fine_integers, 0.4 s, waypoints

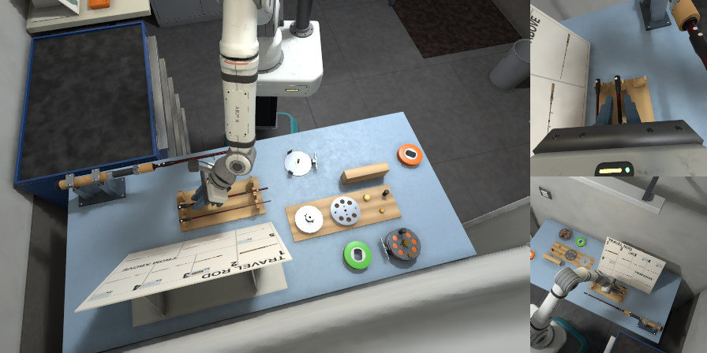R 594 -175 58, 27 -61 -74, -96 -24 -15, 20. Base. Camera 870 23 866, -41 0 -91, -1 100 1
59413,-17544,5793,20576,-16917,9138,1974,0,0,0

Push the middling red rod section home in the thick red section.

59432,-17611,5657,20584,-16911,9146,0,13,0,0
